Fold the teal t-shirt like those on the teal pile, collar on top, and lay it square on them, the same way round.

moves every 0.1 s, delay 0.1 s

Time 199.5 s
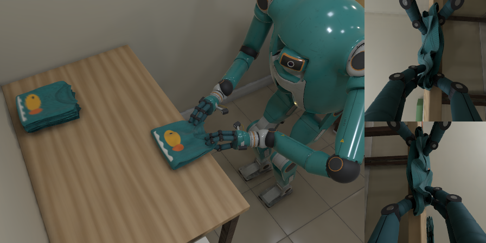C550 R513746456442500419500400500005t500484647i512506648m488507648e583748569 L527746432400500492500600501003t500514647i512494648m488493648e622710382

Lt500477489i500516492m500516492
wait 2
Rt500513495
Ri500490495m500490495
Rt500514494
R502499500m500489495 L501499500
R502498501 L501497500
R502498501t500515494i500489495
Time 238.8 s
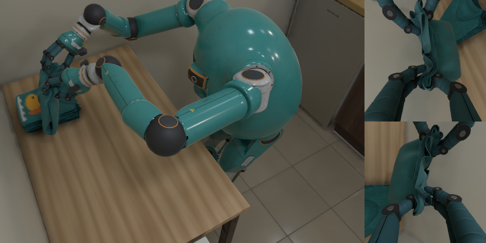C550 R391679458436549441464413467003t500485647i512505647m488507647e448700545 L399679432413549512548587493000t500511646i512494647m488494647e492646362

R470502516499497501500 L473502517500496502500e479503526
R469502517499496501500 L473503517500496502500e480503527
R469502516499496501500 L473503517500496502500e481505528
R469502515499496502500 L473504517500495502500
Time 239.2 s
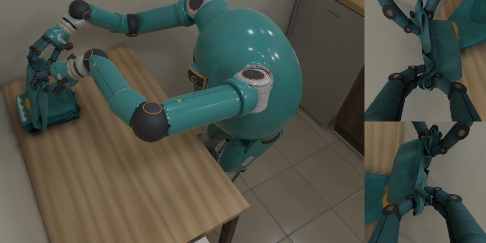C550 R377680465439547437467412467003t500485647i512505647m488507647e449699549 L387680440412547506547588496000t500511646i512494647m488494647e483647373

R470501515499496502500 L474502517501495502500
R471504515499496501500 L475504516501496502500
R473504514499497501500 L475505514500497502500
R475504512499498501500 L477506513499497502500
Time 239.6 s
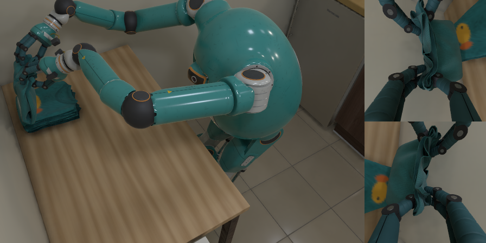C550 R364681471442545432471411466003t500485647i512505647m488507647e448696550 L376682447411545501545590500000t500511646i512494647m488494647e476651387

R476505511498498501500 L479506512500497502500
R478506510498497501500 L482505511500498502500
R481506509499497501500 L484505510500498502500
R484504508 L486505508500498501500e495503521
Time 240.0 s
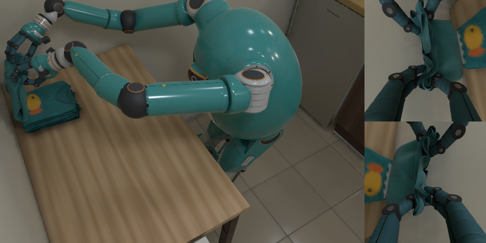C550 R354684476444542429473409467003t500485647i512505647m488507647e446694548 L367684452409542497542591501000t500511646i512494647m488494647e472655398

R486504507499499501500 L487505507500498501500
R489503505499499501500 L490503506
R491504504500499501500 L492503505500499501500
R495502502
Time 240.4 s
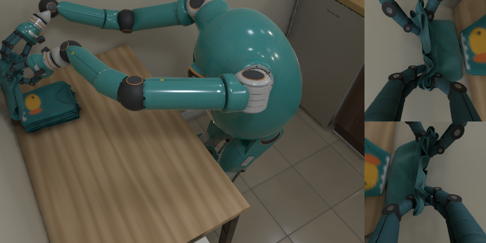C550 R349685478445541427475409468003t500485647i512505647m488507647e445691546 L362686455409541495541591502000t500511646i512494647m488494647e470657406

hold
hold
L500500500
hold
hold
